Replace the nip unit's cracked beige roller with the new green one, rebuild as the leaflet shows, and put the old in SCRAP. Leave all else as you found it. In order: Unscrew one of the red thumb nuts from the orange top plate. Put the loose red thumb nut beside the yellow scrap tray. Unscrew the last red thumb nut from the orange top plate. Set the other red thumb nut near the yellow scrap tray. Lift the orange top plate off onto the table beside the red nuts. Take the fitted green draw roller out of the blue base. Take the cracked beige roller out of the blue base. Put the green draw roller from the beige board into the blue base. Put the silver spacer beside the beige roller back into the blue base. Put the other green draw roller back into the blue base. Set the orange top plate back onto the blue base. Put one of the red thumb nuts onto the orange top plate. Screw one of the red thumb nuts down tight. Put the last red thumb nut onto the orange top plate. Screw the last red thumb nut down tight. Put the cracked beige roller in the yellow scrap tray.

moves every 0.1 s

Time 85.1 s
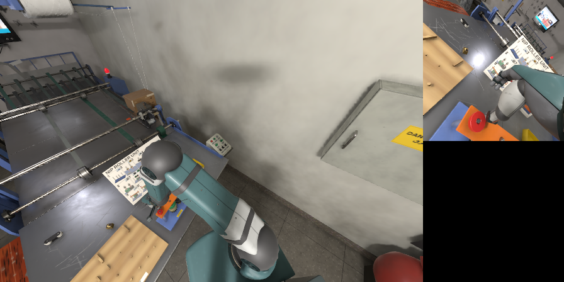C544 R417701327500600500411500546056t503512623i524583625m506583625e470565303

R510500480500498500500t514503502
R519501487t512498501
R524502497500502500500t508492501
R523502508500504500500t503488501
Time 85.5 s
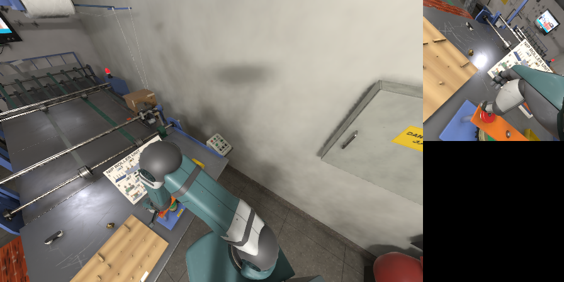C544 R422700323500600501411500545045t524522624i524583625m506583625e472563303

R516501517500505500500t495486501
R505500521500505500500t489487501
R494500522t487495500
R483500515t489503500
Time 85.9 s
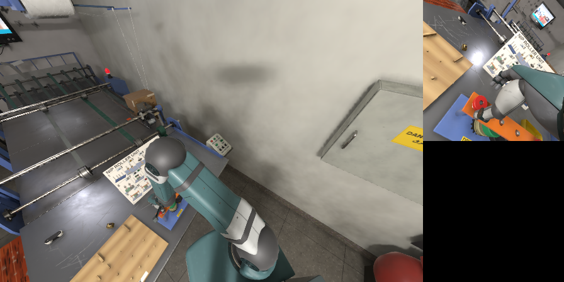C544 R424701330500600500414500550068t520500624i524583625m506583625e472564306

R477500504500498500500t491509500
R479499491500496500500t497511500
R486499483500495500500t503511500
R498500480500496501500t510508501
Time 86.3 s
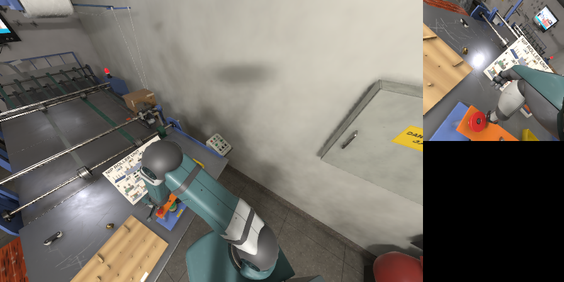C544 R417701327500600500411500546056t502512623i524583625m506583625e471565303

R509500480500498501500t514502501
R519501487t512496502
R524502497499502500500t509491501
R523502509499505500500t503488501
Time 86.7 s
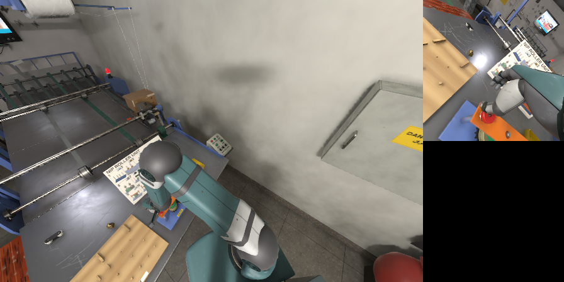C544 R422700323500600501411499545047t523521624i524583625m506583625e472563303

R517501517500505500500t496486501
R505500521500504500500t493489501
R495500522500503500500t491496501
R489500516t490503500
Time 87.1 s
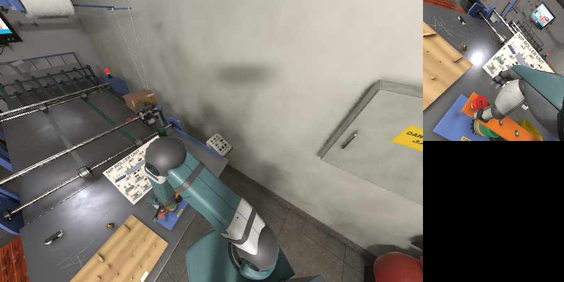C544 R424700330500600500414500551069t522499624i524583625m506583625e472563306

R488500509t490510500
R491500504t493513500
Rt498513500
Rt501510500
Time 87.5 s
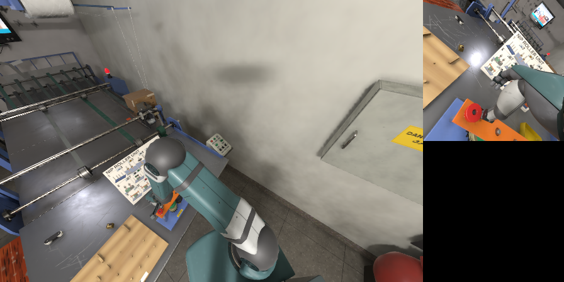C544 R421700332500600500414500551059t511509624i524583625m506583625e473564306

Rt503503500
R500500500t504499500
R495500498500499500500
R490499495500498500500
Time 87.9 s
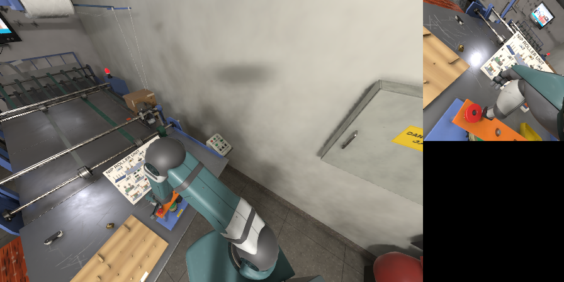C544 R421700332500600500414500550056t513512624i524583625m506583625e472564306

R488499488500496500500t502499501
R490500482500495500500t503498501
R499501479500496500500
R510501480500497500500t502495500
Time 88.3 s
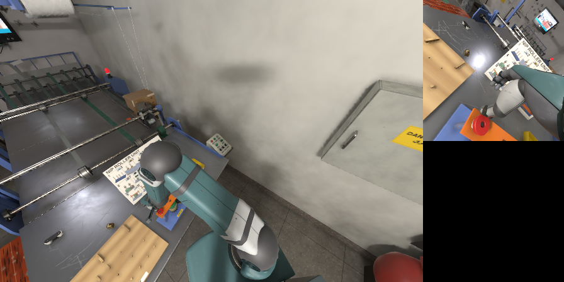C544 R417700327500600500411500546053t515514625i524583625m506583625e471564303

R519501487500499500500t500493500
R523500497500502500500t498492500
R520500509500504500500t495493500
R512500517500505500500t494498500
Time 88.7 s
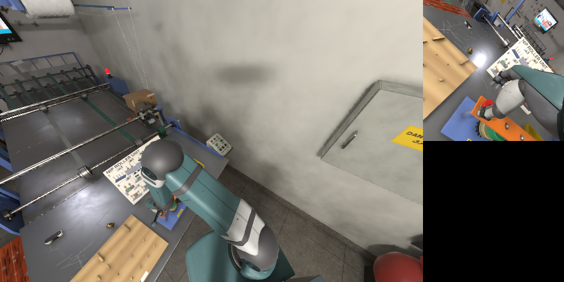C544 R424700324500600500412499547061t518506625i524583625m506583625e472563304

R501500520500504500500
R492500519500503500500t497503499
R484500512500500500500t499504499
R481500503500498500500t501505500
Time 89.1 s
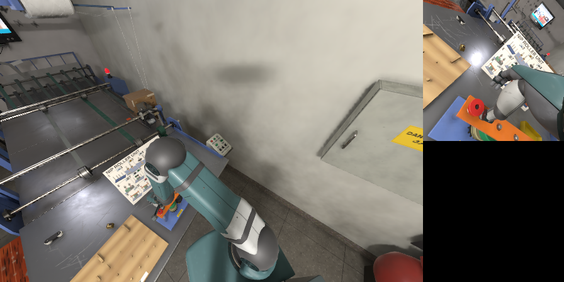C544 R422700331500600500413499550061t511506624i524583625m506583625e472564306

R482500492500496500500t504505500
R488500483500496500500t505503501
R499500479500496500500t505500500
R510500480500497500500t504498501
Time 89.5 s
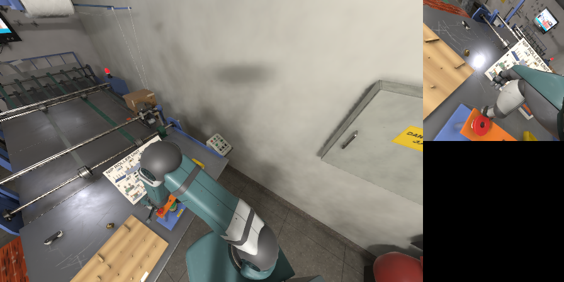C544 R417700327500600500411500546053t513515624i524583625m506583625e471564303

R519501487500499500500t503495500
R523501496500502500500t499492501
R519501504500503500500t496493500
R513501508500503500500t493495500
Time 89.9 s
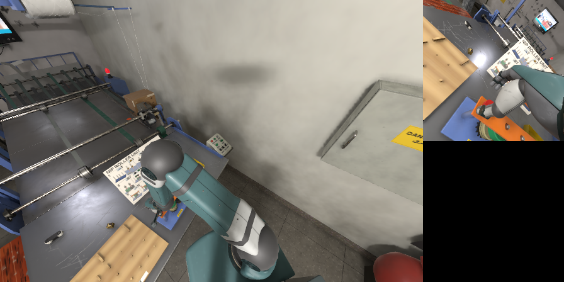C544 R424700324500600500411499546059t520509625i524583625m506583625e472563303

R509500505t493499500
R508500499t495501500
R510500493t498502500
R511500492t501503500
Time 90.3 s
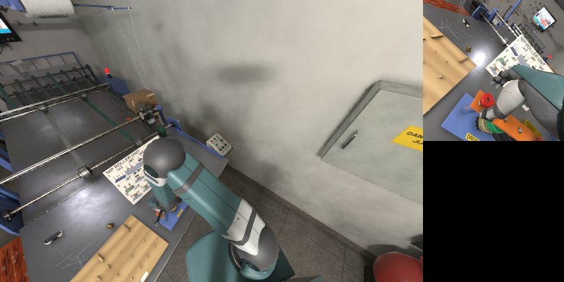C544 R428700324500600500412499547060t513508624i524583625m506583625e473562304

R508500495
hold
hold
hold
Rt501505500i500495500m500495500
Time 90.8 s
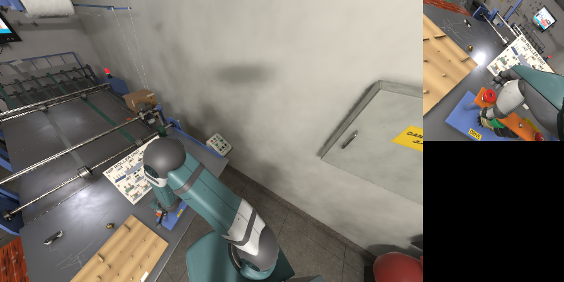C544 R430700322500600500412499547058t515510624i524583625m506583625e473562303

hold
Ri500495500m500495500
Rt500504500i500495500m500495500
Rt500504500i500495500m500495500
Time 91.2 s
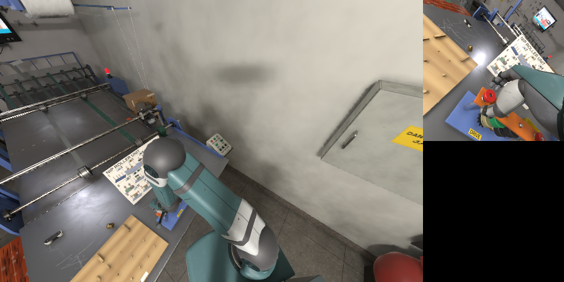C544 R430700322500600500412499547047t515515624i524577626m506577625e473562303

Rt500504500i500495500m500495500
Rt500504500i500495500m500495500
Rt500504500i500495500m500495500
Rt500504500i500495500m500495500
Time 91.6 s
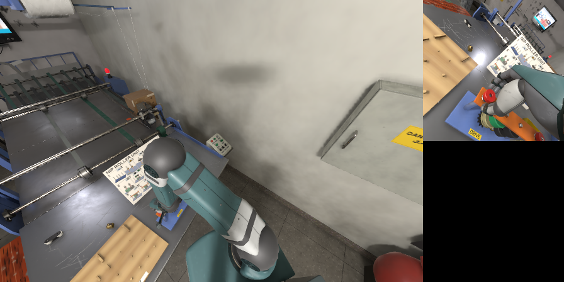C544 R430700322500600500412499547036t515520625i524571626m506571625e473562303

Rt500505500i500495500m500495500
Rt500505500i500495500m500495500
Rt500505500i500495500m500495500
Rt500505500i500499500m500495500
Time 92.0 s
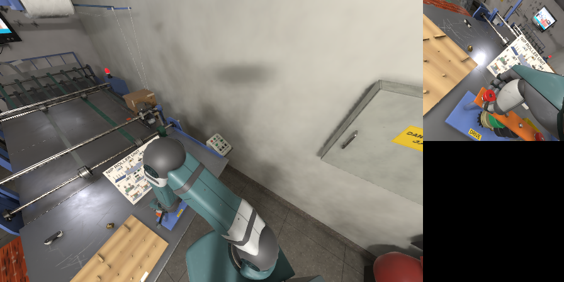C544 R430700322500600500412499547025t515525625i524566626m506565625e473562303

Rt500505500m500495500
Rt500503499i500497499m500499499
Rt500509497i499493498m500497498
Rt500511497i499492498m500495497
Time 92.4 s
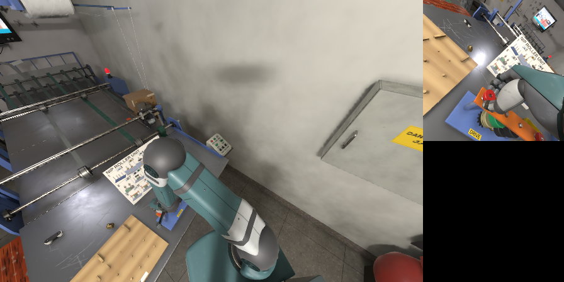C544 R430700322500600500412499547023t515527624i524565626m506564625e473562303

hold
R500498499i499492498
R500496500t501511497
R500496500t502511497
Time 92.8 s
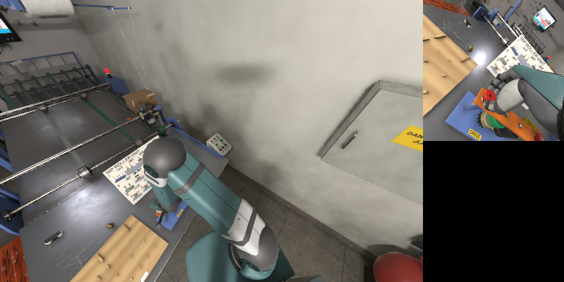C544 R430700322500600500412500547021t514527624i524564625m506563625e473561303

Rt502512497m500495498
R500499500
hold
Rt502513497m500494498
R501496500i498492498
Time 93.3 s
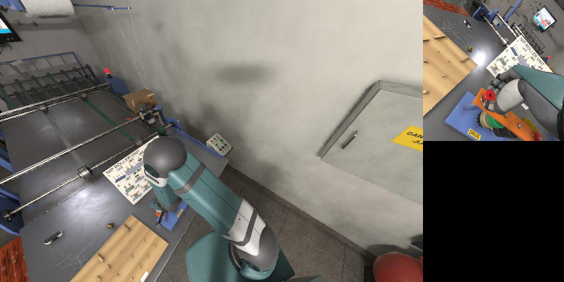C544 R430699322500600500412500547021t515527624i524564625m507563625e474561303

R500488500
R503482508500502500500t502514497
R509480523500506500500i499491498
R516486538500510500500t502515496m499494498
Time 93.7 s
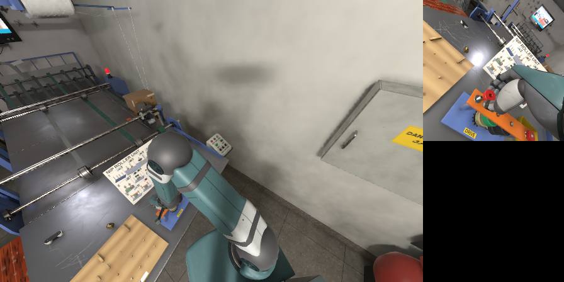C544 R431693327500600500414499550021t515527624i524564626m507563625e479556303

R520494548500512500500i499491497
R524501552500513500500
R527503552500514500500t502515496
R531503551500514500500
